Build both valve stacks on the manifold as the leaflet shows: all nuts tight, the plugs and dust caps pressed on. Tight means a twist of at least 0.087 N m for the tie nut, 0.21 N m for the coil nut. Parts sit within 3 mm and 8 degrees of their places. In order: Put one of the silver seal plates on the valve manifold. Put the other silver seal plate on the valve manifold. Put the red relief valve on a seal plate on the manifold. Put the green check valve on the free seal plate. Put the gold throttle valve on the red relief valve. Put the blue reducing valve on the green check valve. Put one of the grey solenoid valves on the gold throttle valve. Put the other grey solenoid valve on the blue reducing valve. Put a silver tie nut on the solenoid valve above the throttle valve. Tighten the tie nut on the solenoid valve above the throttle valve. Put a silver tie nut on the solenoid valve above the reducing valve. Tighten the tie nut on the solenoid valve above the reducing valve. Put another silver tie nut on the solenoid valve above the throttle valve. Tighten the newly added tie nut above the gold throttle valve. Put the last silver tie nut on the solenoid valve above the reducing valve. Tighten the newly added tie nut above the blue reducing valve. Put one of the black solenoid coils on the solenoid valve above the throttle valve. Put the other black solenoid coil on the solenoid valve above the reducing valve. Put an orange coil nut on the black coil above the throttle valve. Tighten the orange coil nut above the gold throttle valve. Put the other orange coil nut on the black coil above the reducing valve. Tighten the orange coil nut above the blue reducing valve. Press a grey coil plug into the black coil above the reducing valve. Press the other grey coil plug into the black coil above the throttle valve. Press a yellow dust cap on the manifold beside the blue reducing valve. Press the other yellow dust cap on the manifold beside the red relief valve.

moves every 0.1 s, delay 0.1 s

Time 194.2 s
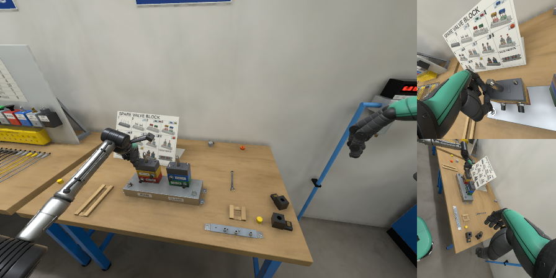C532 R575538296500600500441500581062t515508624i521585625m504585625r487585622l472588609e627536217 L419611375499600499518499402000t518462606i518440608m506457574r490460566l478461559e409579270

L501499501501547499500m500500497r500500497l501499497
L501498501501547499500t501484490i504520488m500500497r500500497l501500497
L502498501501547499500m500500497l500500498
L502498500501534499500i504519488m500500497r500500497l500500498
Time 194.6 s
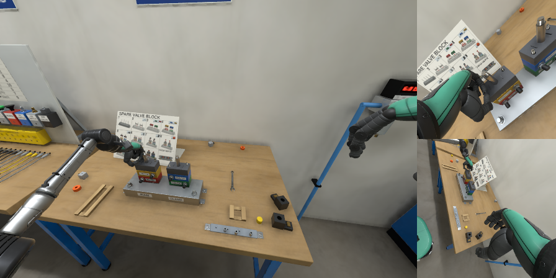C532 R575538296500600500441500581062t515508624i521585625m504585625r487585622l472588609e627536217 L419611376499600500454499411000t519462605i518440608m507456569r491460562l479461555e409572275

L502498499500516499500t500485490i504518488m500500497r499500497l500500498
Lt500486491i503516489m500500497l500499498
Lt499488492i503515490m500500497r500499497l500499498
Lt500490494i503513492r500499498
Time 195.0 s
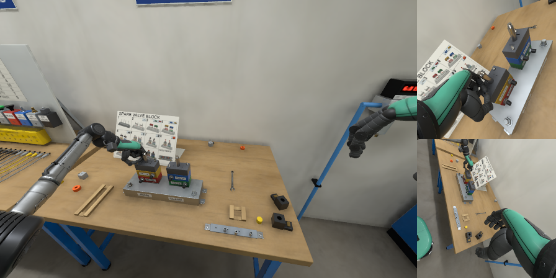C532 R575538296500600500441500581062t515508624i521585625m504585625r487585622l472588609e627536217 L419611376500600500436500423000t519462606i519441608m507456566r490460559l479460553e411569277

Lt500495498i501506497m500500499r500499500
Lt501500500i497499500m500500502r500501501l500501501
Lt501501500i496497501
Lt501502499i498497500r500501501
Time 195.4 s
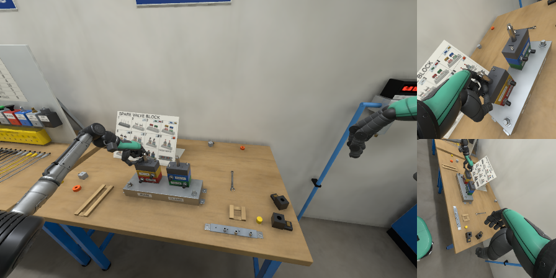C532 R575538296500600500441500581062t515508624i521585625m504585625r487585622l472588609e627536217 L420611376500600500436500423000t519463606i519442608m507456565r490460558l478460552e411569277

Lt500503500i499496500
Lt500505501i499496500
Lt499507502i499494500m500500503r500500502l500500502
Lm500500505l501501503
